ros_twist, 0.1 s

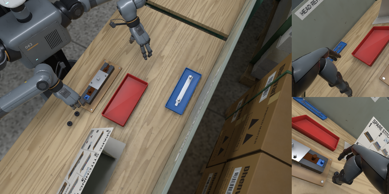R 443 -72 95, 0 0 -100, 99 16 0, 34, tips 17 10 124, 26 78 125, 6 44 75, -13 41 67. L 460 329 159, 0 0 -100, -100 0 0, 96, tips 17 13 122, 29 -106 123, 6 -107 125, -13 -40 67. Base. Camera 932 -127 1140, -25 28 -93, 69 72 3

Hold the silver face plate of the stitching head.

right_twist: {linear: {x: -0.079, y: 0.218, z: -0.002}, angular: {x: 0.02, y: 0.00, z: -0.37}}
right_gripper: {position: 0.020}
right_thumb: {thumb_x: 0.000, thumb_y: 0.000, thumb_z: 0.000}
right_index: {index_x: -0.003, index_y: -0.034, index_z: 0.001}
right_middle: {middle_x: 0.000, middle_y: 0.000, middle_z: 0.000}
right_ring: {ring_x: 0.000, ring_y: 0.000, ring_z: 0.000}
left_twist: {linear: {x: 0.000, y: 0.000, z: 0.000}, angular: {x: 0.00, y: 0.00, z: 0.00}}
left_gripper: {position: 0.096}
left_thumb: {thumb_x: 0.000, thumb_y: 0.000, thumb_z: 0.000}
left_index: {index_x: 0.000, index_y: 0.000, index_z: 0.000}
left_middle: {middle_x: 0.000, middle_y: 0.000, middle_z: 0.000}
left_ring: {ring_x: 0.000, ring_y: 0.000, ring_z: 0.000}
cmd_vel: {linear: {x: 0.000, y: 0.000}, angular: {z: 0.00}}
